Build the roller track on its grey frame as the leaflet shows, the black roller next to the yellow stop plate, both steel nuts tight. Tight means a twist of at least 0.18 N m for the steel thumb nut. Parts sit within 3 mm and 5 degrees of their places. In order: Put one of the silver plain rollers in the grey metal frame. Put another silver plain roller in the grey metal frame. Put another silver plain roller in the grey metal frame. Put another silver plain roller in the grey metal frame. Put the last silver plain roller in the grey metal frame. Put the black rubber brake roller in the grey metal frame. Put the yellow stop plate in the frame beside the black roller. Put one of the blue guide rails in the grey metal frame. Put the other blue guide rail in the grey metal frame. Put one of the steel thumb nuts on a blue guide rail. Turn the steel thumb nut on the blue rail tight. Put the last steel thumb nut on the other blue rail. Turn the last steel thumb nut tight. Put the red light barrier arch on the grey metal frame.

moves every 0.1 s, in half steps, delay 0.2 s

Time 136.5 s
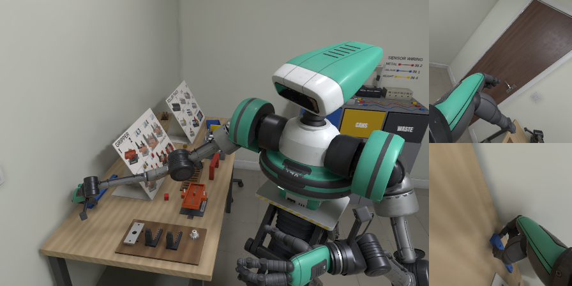C527 R374706501515579559401508515015t515526624i515569625m507545564r490543557l478541552e472650488 L523614359417510555555502583096t515512623i521394624m504394625r487393622l472396602e635666382

Rm499500506l501499503
R501494505i500501500m500499505r500500502l500500502
R502484513t500499501m500499504r500500502l500500502
R505476526r500500502
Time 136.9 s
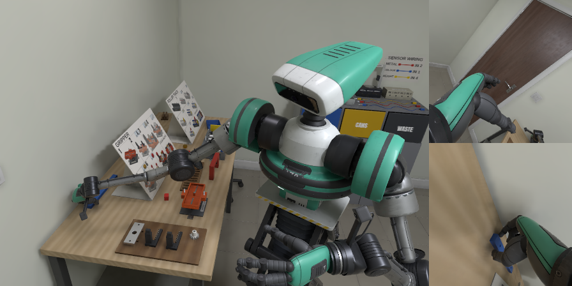C527 R374706502515579559401508515021t515522624i515572625m506544572r490541562l478540556e472650489 L523614359417510555555502583096t515512623i521394624m504394625r487393622l472396602e635666382

R507472539r500500502
R509474552r500500502l501500501
R508478561
R510486564r500499501
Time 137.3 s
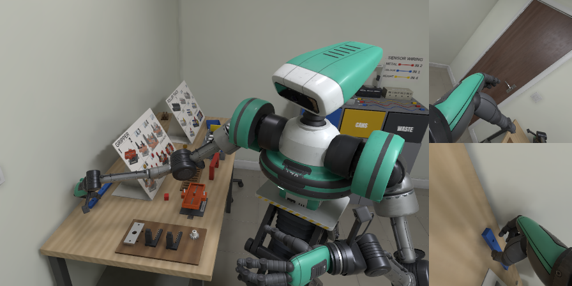C527 R375701508515579559401508515022t515521625i515573625m506543574r490541564l478540558e475653495 L523614359417510555555502583096t515512623i521394624m504394625r487393622l472396602e635666382

R510488564r500499501l500499501
R510490557
R507490546
R506494529
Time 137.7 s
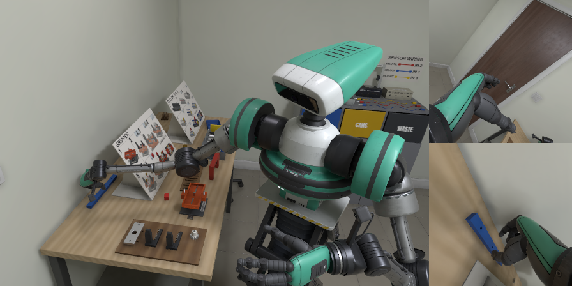C527 R377698521515579560401508515022t515521625i515573625m506543574r490540566l479539559e477654503 L523614359417510555555502583096t515512623i521394624m504394625r487393622l472396602e635666382

R502496515
hold
hold
hold
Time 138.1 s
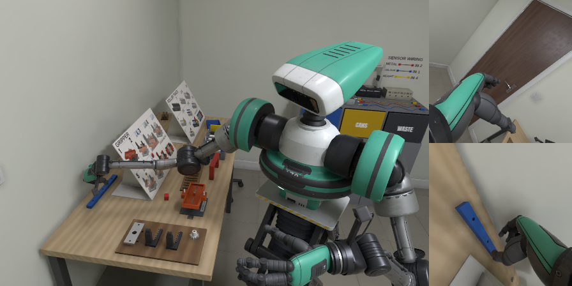C527 R378697525515579560401508514022t515521625i515573625m506543574r490540566l478539559e478655505 L523614359417510555555502583096t515512623i521394624m504394625r487393622l472396602e635666382

hold
R502508501500502500500
R502516501500504500500
R502526501500504500500
R500530500500504500500
R501532498
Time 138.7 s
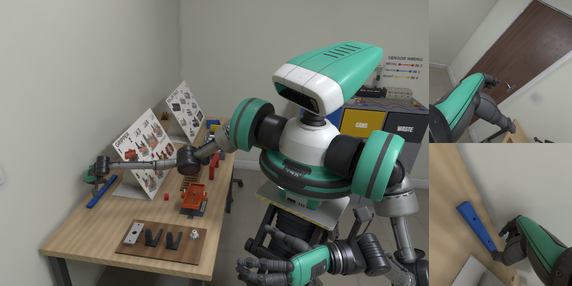C527 R378699525516579559402508516022t515521625i515573625m506543574r490540566l478539559e478654504 L523614359417510555555502583096t515512623i521394624m504394625r487393622l472396602e635666382

R501530498500502500500
R503524499
R500518500
hold
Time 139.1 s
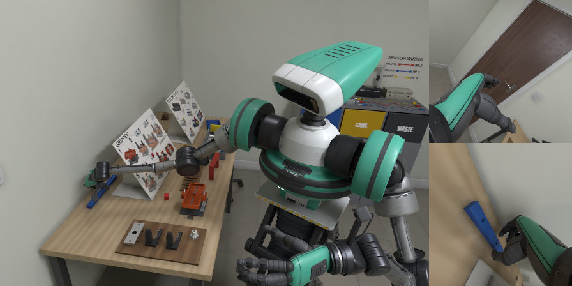C527 R378706525517579559402508518022t515521625i515573625m506543574r490540566l478539559e477654503 L523614359417510555555502583096t515512623i521394624m504394625r487393622l472396602e635666382

hold
hold
Rt500507499i501495500
Rt500512500i501490501
